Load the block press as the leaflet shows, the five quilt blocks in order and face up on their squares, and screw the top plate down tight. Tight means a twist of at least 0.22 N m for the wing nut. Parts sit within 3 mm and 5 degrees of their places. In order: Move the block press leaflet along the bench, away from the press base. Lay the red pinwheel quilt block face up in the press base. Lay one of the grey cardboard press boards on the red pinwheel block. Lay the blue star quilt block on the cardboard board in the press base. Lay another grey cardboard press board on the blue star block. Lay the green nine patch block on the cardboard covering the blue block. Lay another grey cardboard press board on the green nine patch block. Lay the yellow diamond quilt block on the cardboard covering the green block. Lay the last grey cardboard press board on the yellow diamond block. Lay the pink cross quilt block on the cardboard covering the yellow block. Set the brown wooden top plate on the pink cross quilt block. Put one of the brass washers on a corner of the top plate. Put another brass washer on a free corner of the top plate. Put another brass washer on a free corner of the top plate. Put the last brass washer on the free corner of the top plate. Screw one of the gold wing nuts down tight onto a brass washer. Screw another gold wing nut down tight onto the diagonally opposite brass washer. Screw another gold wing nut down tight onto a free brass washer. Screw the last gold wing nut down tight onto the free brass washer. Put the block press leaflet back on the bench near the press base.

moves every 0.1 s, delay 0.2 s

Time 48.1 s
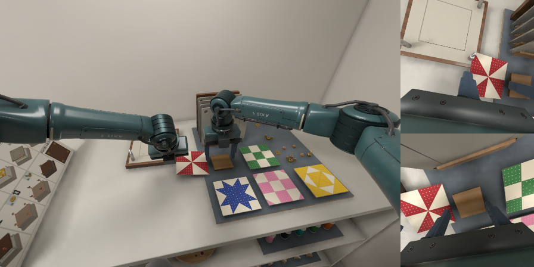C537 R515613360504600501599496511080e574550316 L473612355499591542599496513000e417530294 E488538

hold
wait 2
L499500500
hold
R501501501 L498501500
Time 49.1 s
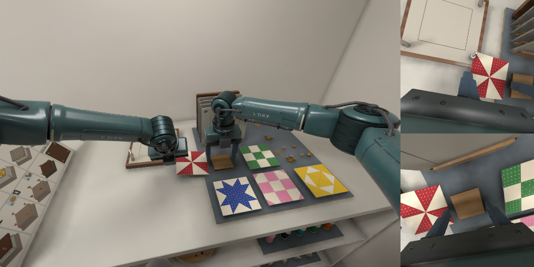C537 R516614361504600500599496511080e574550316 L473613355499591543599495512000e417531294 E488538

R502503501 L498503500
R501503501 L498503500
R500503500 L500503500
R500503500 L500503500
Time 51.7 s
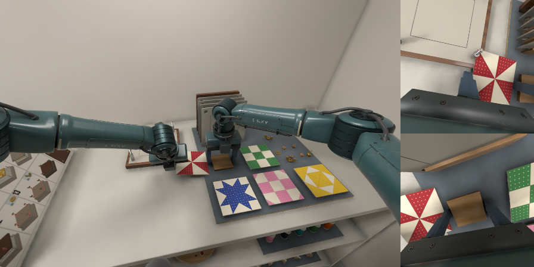C537 R517620361503600500599497511080e574553316 L473619356499591542599496512000e417535294 E488538

R496501499 L503500500
hold
hold
hold
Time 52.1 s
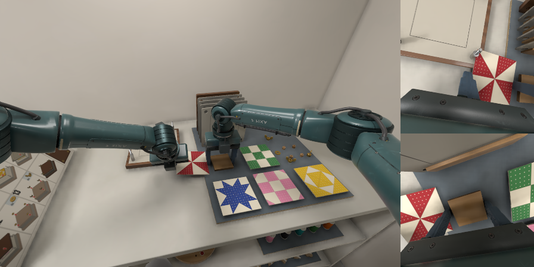C537 R516620361503600500599497511079e574553316 L473619356498591542599496512000e418535295 E488538

hold
L503500501
hold
L503500500
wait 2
R496501500
R496500500
L503499500
R496499500 L503498500
R496497499 L503497500
R497496499 L503497500
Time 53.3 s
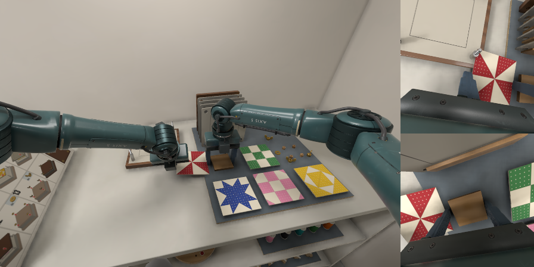C537 R516620361503600500599497511079e573553316 L473619356498591542599496512000e418535295 E488538

R496495499 L503496500
R496495500 L503496500
R496495500 L503497500
R496494500 L503497500
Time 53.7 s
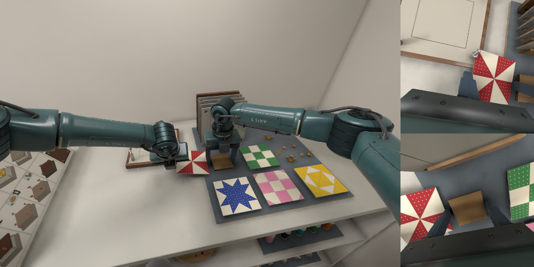C537 R516619361504600500599496511079e573552316 L473617356498591542599496512000e418534294 E488538

R496494499 L503496500
R496494499 L503496500
R497495500 L503496500
R497496500
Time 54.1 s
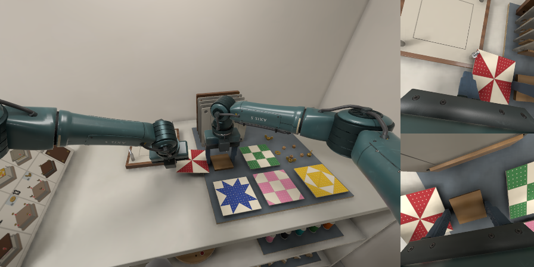C537 R516618361504600500599496511079e573552316 L473616356498591542599496512000e418534294 E488538

R496496500 L504498500
L503498500
hold
R496498499 L504499500
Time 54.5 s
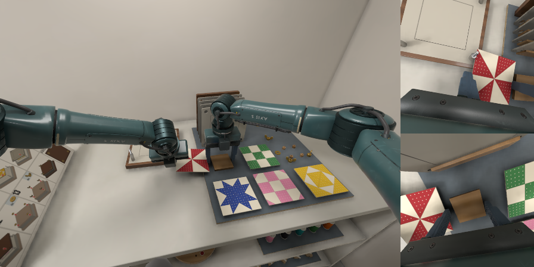C537 R516617361504600500599496511079e573551316 L473615356498591542599496512000e417533294 E488538

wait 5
R497498500
R498498500 L505500500
L506500500
R499499499 L506500500
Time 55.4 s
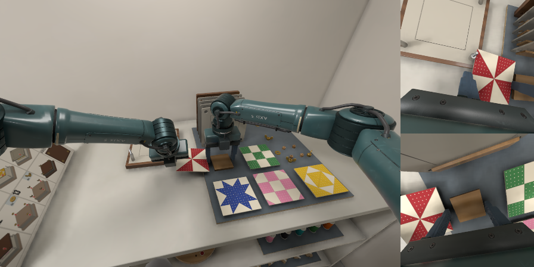C537 R516616361504600500599496511079e573551316 L473615356498591542599496512000e418533294 E488538

R500499499 L507499500
R501498499 L508499500
R501498499 L509500500
R502498499 L510500500
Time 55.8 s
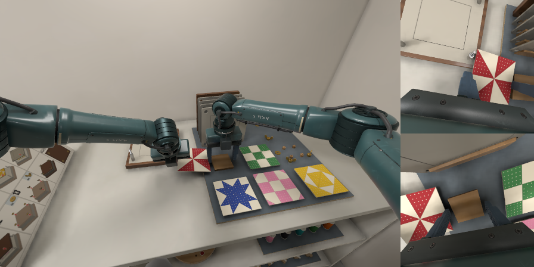C537 R517616361504600500599496511079e574551316 L475615356498591542599496512000e418533294 E488538

R503499500 L510500500
R503499500 L511500500
R503499500 L511500500
R503498499 L510500500
